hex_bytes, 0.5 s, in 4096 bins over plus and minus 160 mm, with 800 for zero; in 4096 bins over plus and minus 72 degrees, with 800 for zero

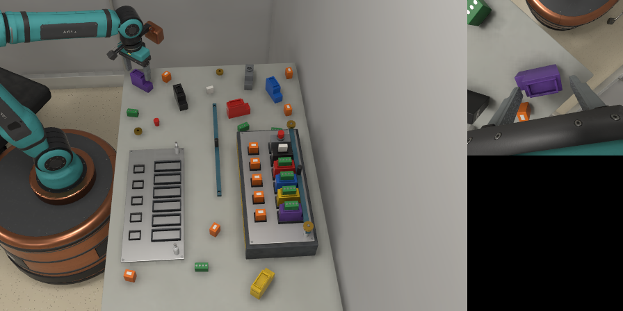R -345 1275 1315, 0 100 0, -82 0 57, 80. Camera 1338, 0 81 59, 100 0 0

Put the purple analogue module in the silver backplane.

808800843800800800465
